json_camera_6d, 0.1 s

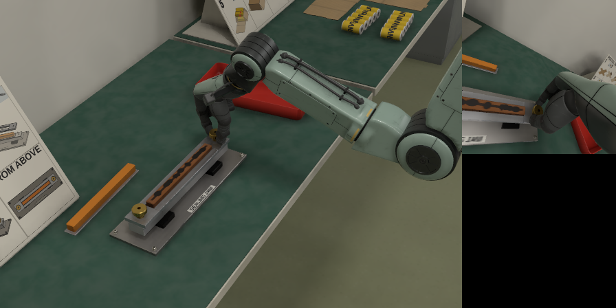R -33 -46 1402, 4 79 61, -57 -49 66, 11, tips 20 35 149, 21 76 150, 8 54 76, -14 51 68. Camera 1737, -4 -79 -61
{"arm": {"position": [-0.033, -0.046, 1.402], "rotation": [-0.821, 0.377, -0.430, -0.570, -0.486, 0.662], "gripper": 0.011, "thumb": [0.020, 0.035, 0.149], "index": [0.021, 0.076, 0.150], "middle": [0.008, 0.054, 0.076], "ring": [-0.014, 0.051, 0.068]}}

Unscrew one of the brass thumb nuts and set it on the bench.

{"arm": {"position": [-0.033, -0.047, 1.403], "rotation": [-0.734, 0.441, -0.517, -0.678, -0.430, 0.596], "gripper": 0.000, "thumb": [0.021, 0.050, 0.145], "index": [0.023, 0.062, 0.146], "middle": [0.008, 0.053, 0.076], "ring": [-0.014, 0.051, 0.068]}}
